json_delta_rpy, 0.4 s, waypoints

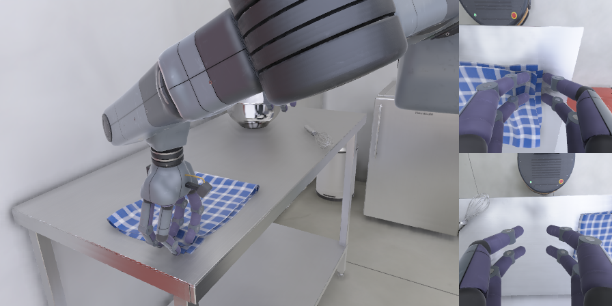R 459 -120 200, 0 0 -100, 0 100 0, 42, tips 22 -31 176, 22 30 176, -22 30 176, -22 -30 176. L 473 376 22, 6 -4 -100, 0 100 -4, 23, tips 22 22 176, 22 -20 176, -22 -21 176, -22 21 176. Camera 16 858 453, 51 -78 -35, -85 -53 -4

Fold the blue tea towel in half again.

{"right": {"position": {"x": 0.4, "y": 0.5, "z": -0.2}, "rotation": {"roll": 0.2, "pitch": 0.5, "yaw": 0.0}, "thumb": {"thumb_x": 0.0, "thumb_y": 0.8, "thumb_z": 0.0}, "index": {"index_x": 0.0, "index_y": -1.2, "index_z": -0.1}, "middle": {"middle_x": 0.0, "middle_y": -0.8, "middle_z": -0.1}, "ring": {"ring_x": 0.0, "ring_y": 0.0, "ring_z": -0.1}}, "left": {"position": {"x": 0.4, "y": 11.7, "z": 14.0}, "rotation": {"roll": -0.3, "pitch": -0.3, "yaw": 0.1}, "grip": 0.22, "thumb": {"thumb_x": 0.0, "thumb_y": 1.6, "thumb_z": -0.1}, "index": {"index_x": 0.0, "index_y": -7.1, "index_z": 0.7}, "middle": {"middle_x": 0.0, "middle_y": -2.1, "middle_z": -0.1}, "ring": {"ring_x": 0.0, "ring_y": 2.3, "ring_z": -0.1}}}
